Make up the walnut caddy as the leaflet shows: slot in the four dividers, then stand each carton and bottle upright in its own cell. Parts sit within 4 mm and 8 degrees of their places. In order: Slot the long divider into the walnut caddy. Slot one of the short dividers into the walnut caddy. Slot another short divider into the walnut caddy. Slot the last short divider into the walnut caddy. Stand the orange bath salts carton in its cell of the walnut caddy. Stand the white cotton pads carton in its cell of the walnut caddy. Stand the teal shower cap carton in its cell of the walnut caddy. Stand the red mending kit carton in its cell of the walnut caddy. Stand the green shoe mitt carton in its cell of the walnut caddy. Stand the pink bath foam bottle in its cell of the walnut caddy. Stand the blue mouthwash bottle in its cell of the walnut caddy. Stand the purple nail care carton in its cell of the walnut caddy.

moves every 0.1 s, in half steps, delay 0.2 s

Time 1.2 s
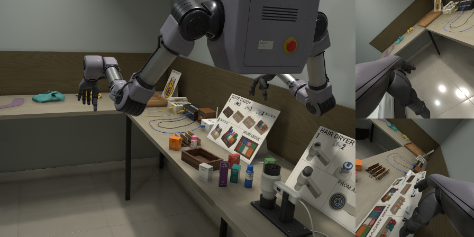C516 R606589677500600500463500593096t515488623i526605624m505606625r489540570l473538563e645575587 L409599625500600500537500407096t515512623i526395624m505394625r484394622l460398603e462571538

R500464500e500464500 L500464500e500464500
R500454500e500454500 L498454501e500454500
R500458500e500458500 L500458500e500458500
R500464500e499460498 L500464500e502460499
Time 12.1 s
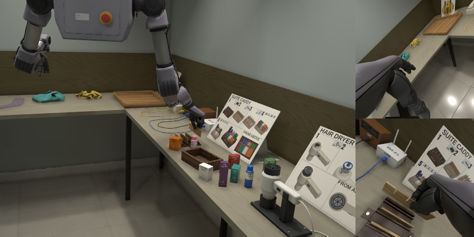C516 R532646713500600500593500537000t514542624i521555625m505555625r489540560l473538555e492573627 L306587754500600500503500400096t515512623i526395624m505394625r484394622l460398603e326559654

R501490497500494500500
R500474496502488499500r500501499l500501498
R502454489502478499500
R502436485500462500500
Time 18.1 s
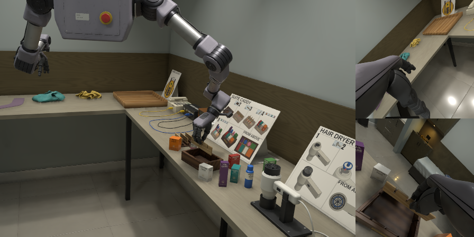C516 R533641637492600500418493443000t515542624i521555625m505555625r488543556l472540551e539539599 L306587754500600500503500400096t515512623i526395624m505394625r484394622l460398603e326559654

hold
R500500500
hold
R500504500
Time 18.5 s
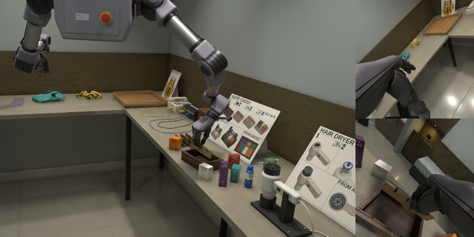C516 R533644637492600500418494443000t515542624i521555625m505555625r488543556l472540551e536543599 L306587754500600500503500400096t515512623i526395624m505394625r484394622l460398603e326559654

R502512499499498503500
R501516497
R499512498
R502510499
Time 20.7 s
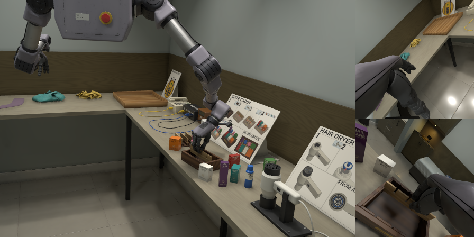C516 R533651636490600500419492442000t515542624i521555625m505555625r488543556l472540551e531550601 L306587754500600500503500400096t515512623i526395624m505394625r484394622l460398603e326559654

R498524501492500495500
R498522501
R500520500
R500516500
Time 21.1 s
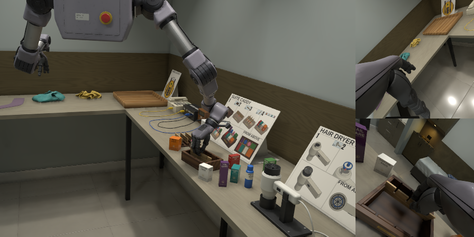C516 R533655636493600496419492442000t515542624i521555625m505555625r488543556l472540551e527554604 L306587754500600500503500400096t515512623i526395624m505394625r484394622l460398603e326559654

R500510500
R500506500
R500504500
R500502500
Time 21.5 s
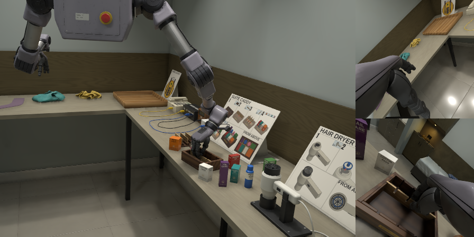C516 R533658636493600496419492442000t515542624i521555625m505555625r488543556l472540551e525556606 L306587754500600500503500400096t515512623i526395624m505394625r484394622l460398603e326559654

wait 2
Rt503517493i499489496m500491496
Rt500499500i500499500m500499500
R500500500i500501500m500501500
hold
Rt500500499i500501500m500501500
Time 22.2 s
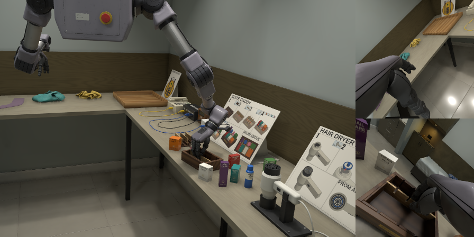C516 R533658637494600496419492442000t515541624i521555625m505555625r488543556l472540551e524557607 L306587754500600500503500400096t515512623i526395624m505394625r484394622l460398603e326559654

Ri500501500m500501500
Rt500497500i500504500m500504500
Rt500497500m500504499
Ri500502500m500502500
Rt500497500r500498505l500499504
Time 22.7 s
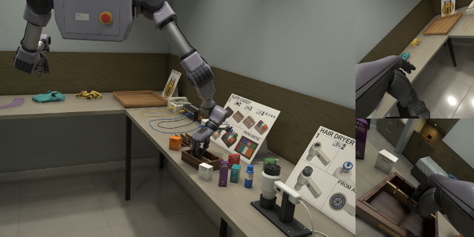C516 R533658637494600496419492442004t515539624i521558625m505558625r488543556l472540551e524557607 L306587754500600500503500400096t515512623i526395624m505394625r484394622l460398603e326559654

Ri500498500m500499501r500499505
Ri500499500m500499500r500499505l500499504
R500498500r500499506l500499504
R500496500l500499504
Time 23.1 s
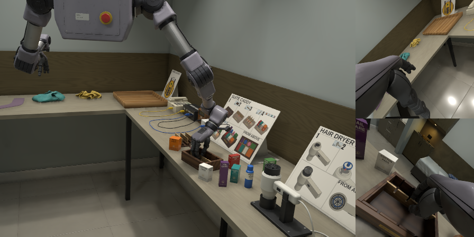C516 R533658637494600496419492442010t515535624i522560625m505560625r488541559l473539554e524557607 L306587754500600500503500400096t515512623i526395624m505394625r484394622l460398603e326559654

R500488500r500499504l500499504
R500472500
R503448501500502500500
R502424503500504500500
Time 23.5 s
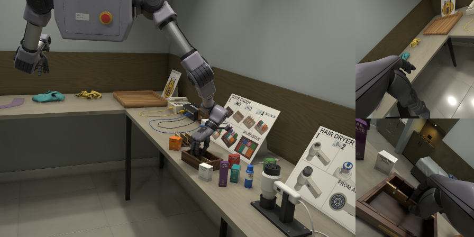C516 R533657637494600496419492442009t515535624i522559625m505559625r489540565l473538558e525556606 L306587754500600500503500400096t515512623i526395624m505394625r484394622l460398603e326559654

R500420507500510500500
R497438514498518501500
R495466522499528503500
R493488530501538502500
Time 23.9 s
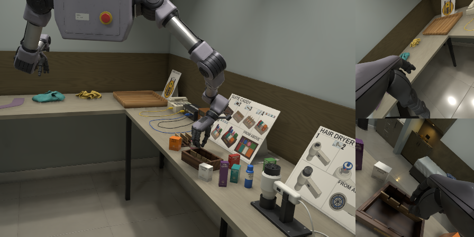C516 R534643637495600496417493445009t515535624i522559625m505559625r489540566l473538560e537542599 L306587754500600500503500400096t515512623i526395624m505394625r484394622l460398603e326559654

R494498535500546500500
R495500541500552500500
R496500543502554499500
R495500541502554499500
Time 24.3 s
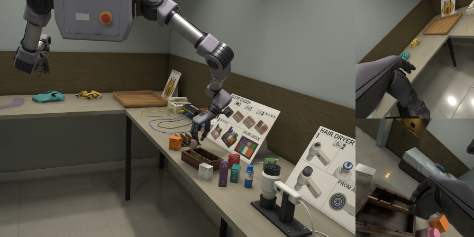C516 R532638643494600497405493469009t515535624i522559625m505559625r489540566l473538560e542536601 L306587754500600500503500400096t515512623i526395624m505394625r484394622l460398603e326559654

R494500542502554499500
R495500544502554499500
R495500544502554499500
R495500544502554499500
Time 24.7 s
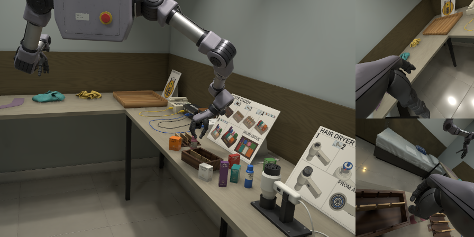C516 R531638653494600500401494510009t515535624i522559625m505559625r489540566l473538560e545532601 L306587754500600500503500400096t515512623i526395624m505394625r484394622l460398603e326559654

R493500545502556499500
R494500542499554498500
R494500542499554498500
R494502542501554497500
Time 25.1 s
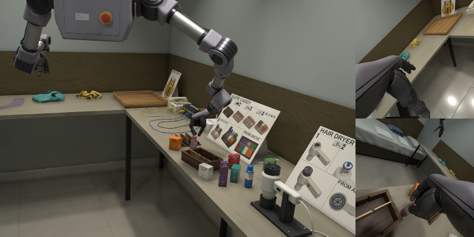C516 R530638663495600502413495549009t515535624i522559625m505559625r489540566l473538560e545531600 L306587754500600500503500400096t515512623i526395624m505394625r484394622l460398603e326559654

R491502541501554497500
R492500543502554499500
R491500546502554499500
R493500545501554497500
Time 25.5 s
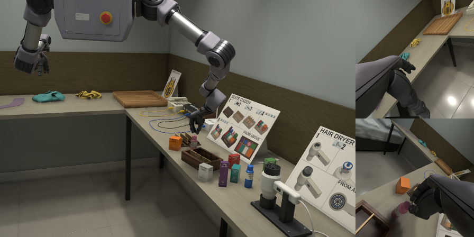C516 R529638672497600502439497580009t515535624i522559625m505559625r489540566l473538560e542534595 L306587754500600500503500400096t515512623i526395624m505394625r484394622l460398603e326559654

R493500545501554497500
R491500546501556497500
R491500546501556497500
R493500545501556497500
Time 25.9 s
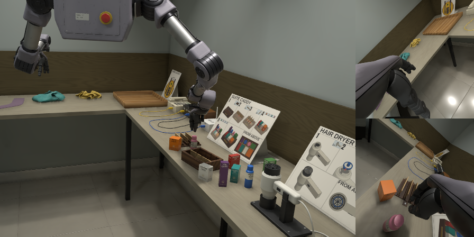C516 R527638681498600502476497597009t515535624i522559625m505559625r489540566l473538560e529546590 L306587754500600500503500400096t515512623i526395624m505394625r484394622l460398603e326559654

R494500546501556497500
R494500546499556498500
R493502545499554498500
R493500545498554497500
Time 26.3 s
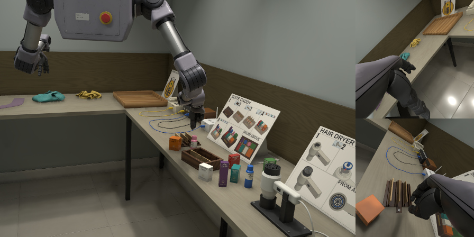C516 R526638691499600502517498598009t515535624i522559625m505559625r489540566l473538560e514559592 L306587754500600500503500400096t515512623i526395624m505394625r484394622l460398603e326559654

R493500545498556497500
R493500545499556498500
R495500544499554498500
R495500544497554499500
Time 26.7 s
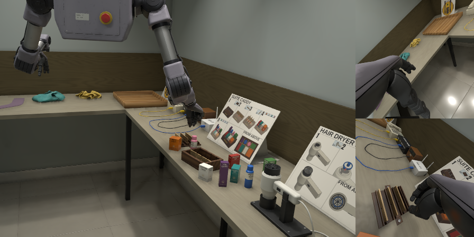C516 R524638701500600501555499583009t515535624i522559625m505559625r489540566l473538560e501568602 L306587754500600500503500400096t515512623i526395624m505394625r484394622l460398603e326559654

R495504541497550499500
R495512537499544498500
R496530527499534498500
R497552521500524500500
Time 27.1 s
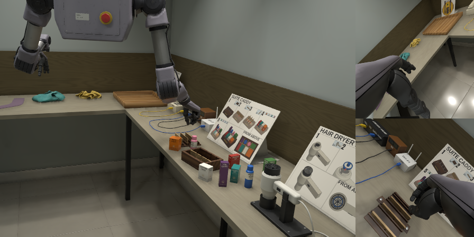C516 R523639710500600500583500556009t515535624i522559625m505559625r489540566l473538560e490574617 L306587754500600500503500400096t515512623i526395624m505394625r484394622l460398603e326559654

R499556513500514500500
R499544506500508500500
R498526501
hold
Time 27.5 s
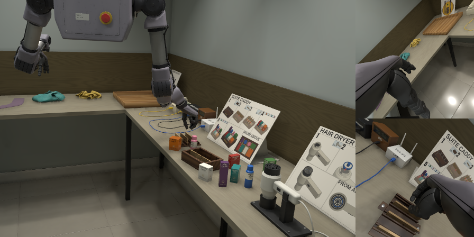C516 R522648715500600500592500538009t515535624i522559625m505559625r489540566l473538560e485574628 L306587754500600500503500400096t515512623i526395624m505394625r484394622l460398603e326559654

hold
hold
R502520499t500498500i500502500m500502500
R502538499
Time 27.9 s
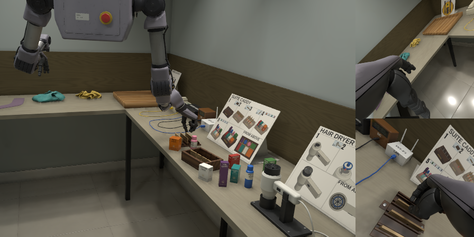C516 R522651715500600500593500537009t515535624i522559625m505559625r489540566l473538560e484574630 L306587754500600500503500400096t515512623i526395624m505394625r484394622l460398603e326559654

R499536498
R499524498
R500512500
R501504502
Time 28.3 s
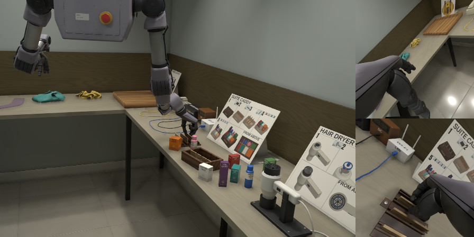C516 R522657715500600500593500537013t515533624i522561625m505561625r489540566l473538560e484574633 L306587754500600500503500400096t515512623i526395624m505394625r484394622l460398603e326559654

hold
hold
Rt500501500i500498500m500498500
Rt500505500i499495500m500495500
Ri499494500
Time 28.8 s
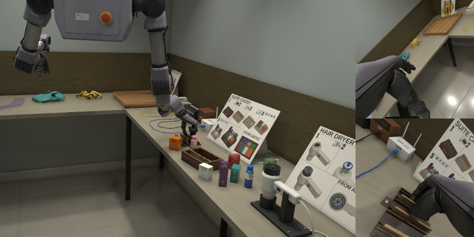C516 R522659715500600500593500537013t515533624i522561625m505561625r489540566l473538560e484574634 L306587754500600500503500400096t515512623i526395624m505394625r484394622l460398603e326559654

Ri499494500m500495500
Rt500504500i499494500m500495500
Rt500504500m500495500
Rt501505498i500496498m500498498
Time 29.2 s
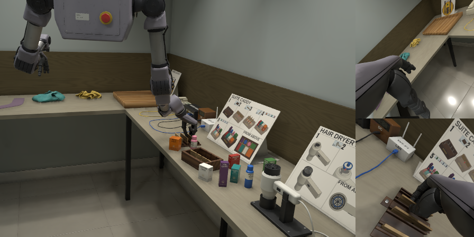C516 R522659715500600500593500537003t515537624i521555626m505555625r489540566l473538560e484574634 L306587754500600500503500400096t515512623i526395624m505394625r484394622l460398603e326559654

R499494498t503519492i499490495m500492495r500500498l500500498
R499484498t505531484i499484492m500487491r500500497
R500468500t505533482i499482491m500485491l500500497
R501456502t505532483i498481491m500484491r500500497
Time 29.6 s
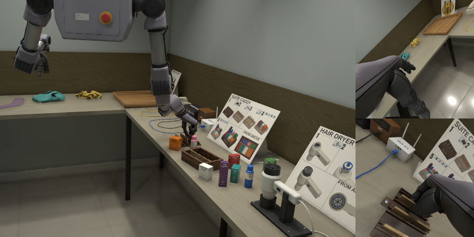C516 R522658715500600500593500537000t515539624i521553625m505553625r489540565l473538559e484574633 L306587754500600500503500400096t515512623i526395624m505394625r484394622l460398603e326559654

R500452500r500500497l500500498
R500456500l500500498
R500474500r500500497l500500498
hold
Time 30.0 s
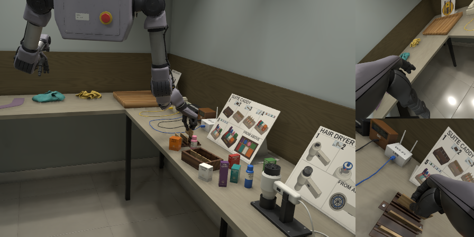C516 R522648715500600501593500537000t515540623i521553625m505553625r489540561l473538556e485574629 L306587754500600500503500400096t515512623i526395624m505394625r484394622l460398603e326559654

Rr500501497l500501498
hold
R500498500
R500482500r500501499l500501498
R501462494500504500500
